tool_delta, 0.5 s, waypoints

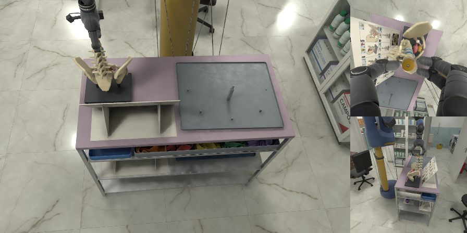R -274 908 882, 0 100 0, -24 0 97, 40, tips 0 -32 158, 15 30 160, -15 30 160. Base. Camera 2159, 5 86 51, 100 -6 0

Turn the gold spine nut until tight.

R501499500500501401498t500503500i500498500m500498500 B500500500
